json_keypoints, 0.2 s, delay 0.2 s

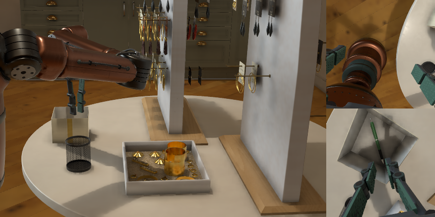R 577 -355 123, -1 0 -100, 70 -71 0, 24. L 427 -70 270, 0 0 -100, 0 -100 0, 138. Camera -1222 -460 749, 94 -11 -33, -11 -99 3
{"right": {"points": [577.6, -354.2, 242.8, 561.4, -338.8, 122.8, 592.5, -370.3, 122.8]}, "left": {"points": [426.8, -69.9, 390.3, 426.8, -148.9, 270.3, 426.7, 9.1, 270.3]}}

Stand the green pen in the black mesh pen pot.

{"right": {"points": [576.7, -354.2, 164.8, 560.8, -338.9, 44.8, 591.8, -370.4, 44.8]}, "left": {"points": [426.7, -70.2, 390.3, 426.7, -149.2, 270.3, 426.6, 8.8, 270.3]}}
